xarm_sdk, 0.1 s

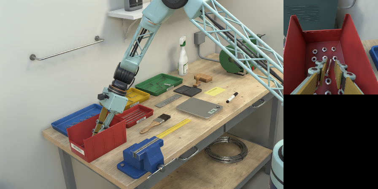R 875 -295 43, 45 28 -85, 53 -85 0, 25. Base. Camera 550 1041 873, 6 -91 -42, -100 -4 -7
arm.set_servo_cartesian([875.0, -294.8, 42.7, -179.9, -32.1, 31.6])
arm.set_gripper_position(118)
base.move(0.0, 0.0, 0.0)

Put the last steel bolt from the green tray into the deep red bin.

arm.set_servo_cartesian([873.9, -295.2, 47.3, -179.8, -32.1, 31.6])
base.move(0.1, 0.0, 0.0)
